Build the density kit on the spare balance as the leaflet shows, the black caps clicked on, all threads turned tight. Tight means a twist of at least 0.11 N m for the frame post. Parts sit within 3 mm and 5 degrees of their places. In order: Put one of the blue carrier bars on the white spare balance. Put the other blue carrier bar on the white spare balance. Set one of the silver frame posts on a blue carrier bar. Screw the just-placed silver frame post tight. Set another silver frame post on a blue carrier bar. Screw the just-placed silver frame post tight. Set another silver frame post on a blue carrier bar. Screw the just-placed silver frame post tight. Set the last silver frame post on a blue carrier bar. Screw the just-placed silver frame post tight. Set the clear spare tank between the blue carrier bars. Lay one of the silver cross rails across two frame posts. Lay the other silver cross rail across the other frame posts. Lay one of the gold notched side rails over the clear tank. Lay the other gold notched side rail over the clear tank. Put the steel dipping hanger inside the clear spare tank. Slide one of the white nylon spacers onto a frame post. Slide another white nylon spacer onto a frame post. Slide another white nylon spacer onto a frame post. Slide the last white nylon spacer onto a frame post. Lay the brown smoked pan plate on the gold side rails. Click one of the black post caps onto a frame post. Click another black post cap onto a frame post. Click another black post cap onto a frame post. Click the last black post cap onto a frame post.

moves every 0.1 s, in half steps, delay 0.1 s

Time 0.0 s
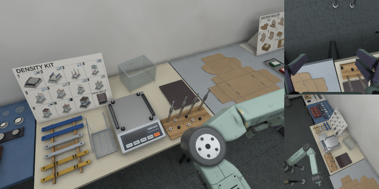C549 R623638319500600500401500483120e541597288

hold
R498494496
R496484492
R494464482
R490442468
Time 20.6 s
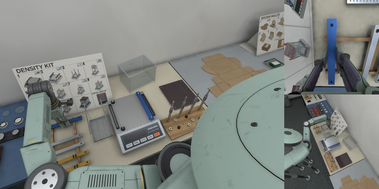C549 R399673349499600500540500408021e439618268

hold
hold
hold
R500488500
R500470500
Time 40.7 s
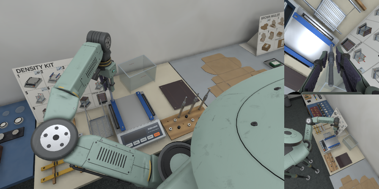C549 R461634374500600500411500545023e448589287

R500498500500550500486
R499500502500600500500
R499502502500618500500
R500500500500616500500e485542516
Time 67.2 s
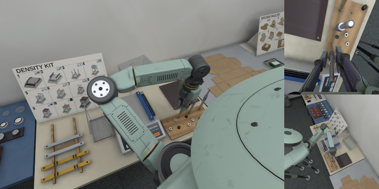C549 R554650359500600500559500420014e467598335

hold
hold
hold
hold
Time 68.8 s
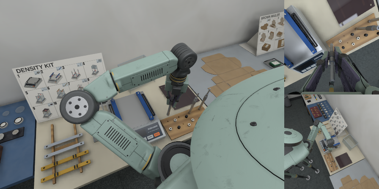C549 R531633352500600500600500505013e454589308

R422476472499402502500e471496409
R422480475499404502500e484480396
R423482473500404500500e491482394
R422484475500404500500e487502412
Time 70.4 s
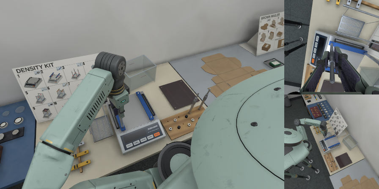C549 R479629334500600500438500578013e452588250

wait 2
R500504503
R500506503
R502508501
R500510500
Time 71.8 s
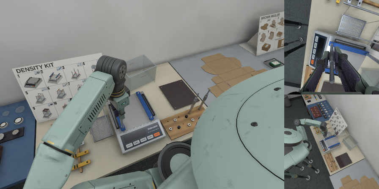C549 R479632334500600500438500578013e452589249

R500500503
hold
R500500503500516500500
R500500503500560500500
R500500503502596501500
R500500503502610501500e473546524
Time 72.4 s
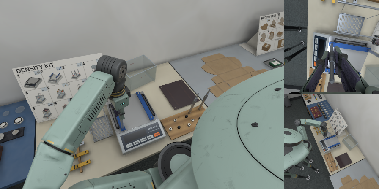C549 R479632334500600500455500589013e450592251

R500500503501614498500e487522513
R500500503501614498500e497506503
R500500503501612498500e500502500
R500500503500614500500e498502499
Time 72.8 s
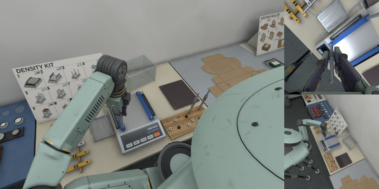C549 R479632334500600500535500594013e446598254

R500500503502612501500e500500500
R500500503501614498500e500500500
R500500503501612498500e499502502
R502500504501614498500e499502502
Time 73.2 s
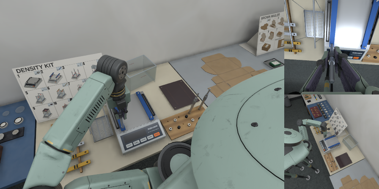C549 R479632334500600499597500526013e446598254

R503500503501614498500e499504502
R503500503501616498500e499504502
R502500501501614498500e500502500
R502500501501614498500e501498498
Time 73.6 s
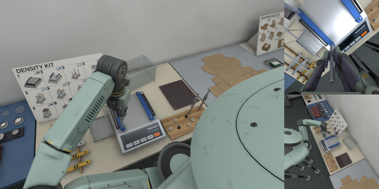C549 R479632334499600500583500444013e446598254

R502500501501614498500e503496500
R502500501500612500500e497504503
R502500501500612500500e496508505
R502500501500610500500e499504502
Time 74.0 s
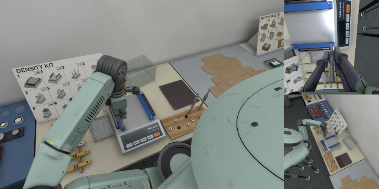C549 R479632334499600500513500401013e446599255

R502500501500612500500e500500500
R502500501500614500500e501496498
R502500501500612500500e503494497
R502500501500612500500e503494497
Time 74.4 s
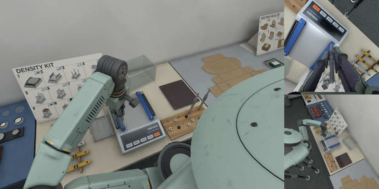C549 R479632334500600500442500418013e446599254

R500500500500612500500e494512508
R500500500500610500500e492516509
R500500500500576500510e496508507
R502500501500488500509
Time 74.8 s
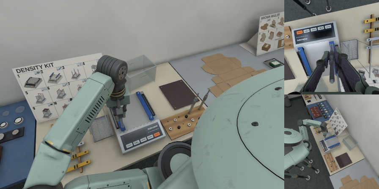C549 R479632334500600500400500496013e445600255

R500500500500414500500e531444471
R500500500500388500500
R498500499500382500500e528458479
R499500502500384500500e509488492
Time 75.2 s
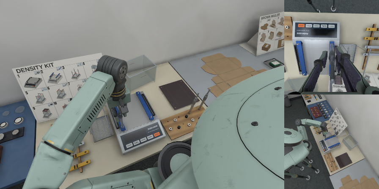C549 R479632334500600500420500440023e452589250

R499500502500382500500e500500500
R500500500500384500500e498502499
R501500498500382500500e500500497
R500500500500384500500e496506499
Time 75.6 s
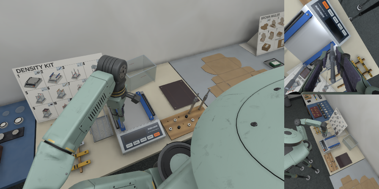C549 R479632334500600500496500400023e452589250

R500500500500384500500e496506502
R500500500500384500500e499502502
R500500500500384500500e503498497
R500500500500384500500e504496495
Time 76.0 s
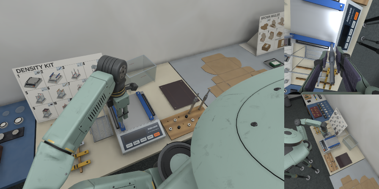C549 R479632334500600500567500426023e452590250

R500500500500384500500e503496497
R500500500500384500500e501496498
R500500500500384500500e500500500
R500500500500384500500e500502500
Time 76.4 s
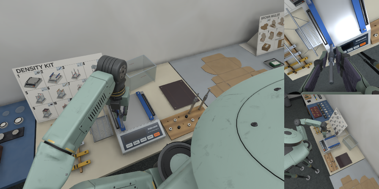C549 R479632334500600500600500505023e452589250

R500500500500384500500e496506502
R500500500500382500500e496506502
R500500500500384500500e499502502
R500500500500384500500e500500500
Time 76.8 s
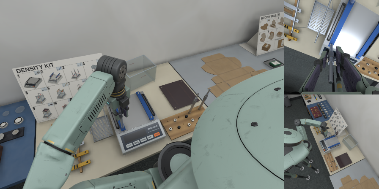C549 R479632334500600500559500581023e452590250

R500500500500384500500e503494500
R500500500500382500500e504494498
R500500500500382500500e504494498
R500500500500384500500e499502502
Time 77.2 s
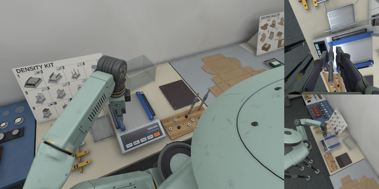C549 R479632334500600500465500594023e452588249

R500500500500400500500e500500500
R500500500500446500500
hold
hold
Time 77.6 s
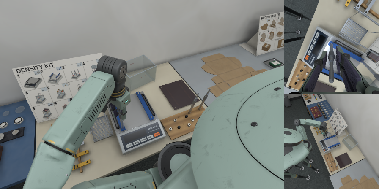C549 R479632334500600500420499560023e453588249

R500500500500550500486
R500500500500600500500e458566533
R499502502500616500500e466556529
R500502500500614500500e485528519
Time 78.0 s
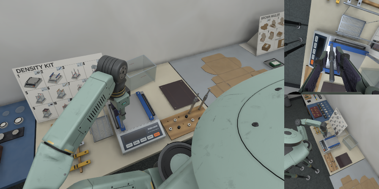C549 R479632334500600500457500590016e447597254

R499500502500616500500e492512509
R499500502500618500500e496506505
R499500502502616501494e500500500
R497500503502616501500e503496500
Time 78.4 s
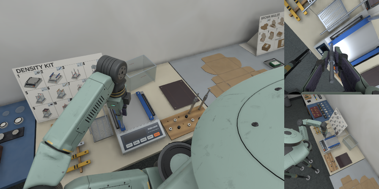C549 R479633334500600500532500595014e446599255

R499500504500616500500e503494500
R499500504500616500500e501496498
R500500503503618500500e502498501
R500500503503616500500e498504499
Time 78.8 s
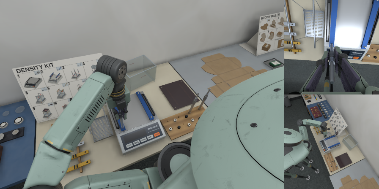C549 R479633334500600499597500525014e446599255

R502500504500616500500e497502503
R503500503500616500500e499500502
R502500501501618498500e501498498
R502500501501616498500e503498497
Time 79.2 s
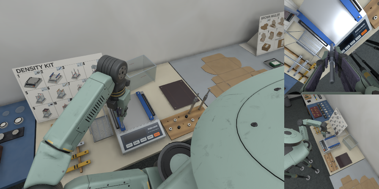C549 R479633334499600500586500450014e446599255

R502500501500618500500e503496497
R502500501500616500500e501498498
R502500501500614500500e500498500
R502500501500614500500e499502502
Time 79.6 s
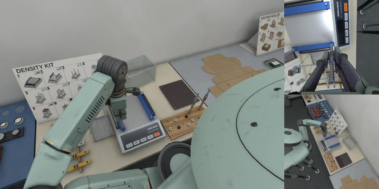C549 R479633334499600500506500400014e446599255

R502500501500618500500e499502502
R502500501500616500500e500500503
R502500501500616500500e500500500
R500500500500616500500e501498498
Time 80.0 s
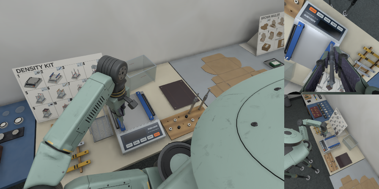C549 R479633334500600500426500432014e446599255

R500500500500618500500e492516509
R500500500500602500510e496508505
R499500502500518500509
R500500500500428500500e531444471
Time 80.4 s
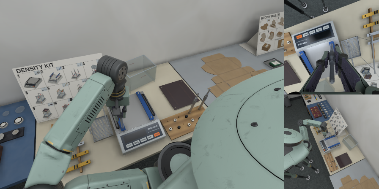C549 R479633334500600500400500500018e446599255

R501500498500392500500
R500500500500386500500e526458480
R499500502500384500500e508488494
R499500502500382500500e500500497
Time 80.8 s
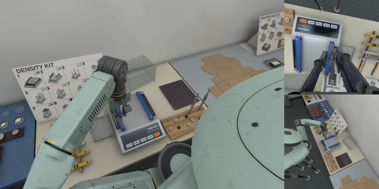C549 R479633334500600500429500429023e452589250

R500500500500382500500e498502499
R501500498500384500500e500500497
R500500500500384500500e503496497
R500500500500382500500e503496497
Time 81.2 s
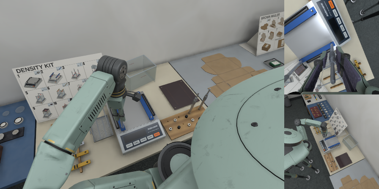C549 R479633334500600500500500400023e452589250

R500500500500382500500e496506502
R500500500500384500500e496508502
R500500500500384500500e501500498
R500500500500384500500e503496497
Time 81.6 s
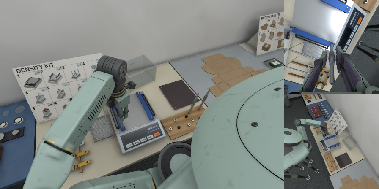C549 R479633334500600500584500446023e452589250

R500500500500384500500e501498498
R500500500500384500500e500500500
R500500500500384500500e499502502
R500500500500384500500e500500500
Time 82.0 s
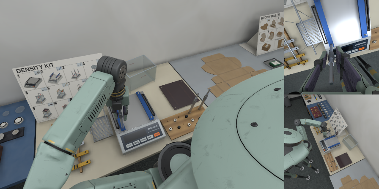C549 R479633334500600500595500531023e452589250

R500500500500382500500e501498498
R500500500500382500500e497504503
R500500500500384500500e497506503
R500500500500382500500e500500500
